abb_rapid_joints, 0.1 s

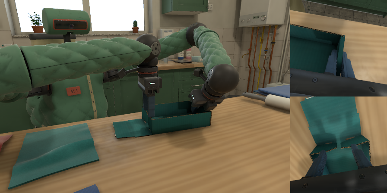R joints 102 30 -87 115 -77 94 -154, 628 13 63, 0 0 -100, -86 51 0, 58. L joints 117 31 -122 94 -51 113 -156, 702 203 31, -60 36 -71, 51 86 0, 10. Torso joints 454. Base. Camera 1061 -417 295, -69 66 -29, 70 72 -3
T_ROB_R: MoveAbsJ [102.3,29.8,-86.6,114.6,-76.8,94.0,-153.5], vmax, fine, tool0;
T_ROB_R: g_MoveTo 58.4;
T_ROB_L: MoveAbsJ [116.5,31.1,-121.6,94.3,-50.6,113.5,-156.0], vmax, fine, tool0;
T_ROB_L: g_MoveTo 10.1;
Set_torso [454.5];
Set_base [0.0,0.0,0.0];

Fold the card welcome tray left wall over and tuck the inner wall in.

T_ROB_R: MoveAbsJ [102.0,29.8,-86.9,114.5,-76.9,93.9,-153.5], vmax, fine, tool0;
T_ROB_R: g_MoveTo 60.2;
T_ROB_L: MoveAbsJ [115.3,30.5,-122.3,93.8,-50.9,114.3,-156.4], vmax, fine, tool0;
T_ROB_L: g_MoveTo 6.7;
Set_torso [452.3];
Set_base [0.0,-0.1,0.0];
